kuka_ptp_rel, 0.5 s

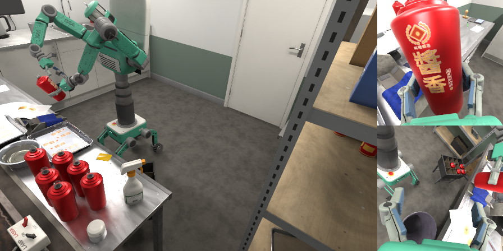R joints 137 31 26 110 12 -46 45, 440 -143 949, -19 73 -65, 81 49 33, 116. L joints 138 8 18 117 -43 34 15, 568 76 946, 61 -65 -45, -63 -74 21, 75. Torso joints 230. Base. Camera 1020 1516 1622, -65 -50 -57, -64 77 7

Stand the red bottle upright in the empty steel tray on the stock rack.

R: PTP_REL {A1 -1.76, A2 5.74, A3 4.71, A4 2.81, A5 12.07, A6 5.43, A7 5.20}
L: PTP_REL {A1 -10.14, A2 2.03, A3 1.10, A4 1.67, A5 -10.66, A6 20.03, A7 -12.17}
L: GRIP(66.0)
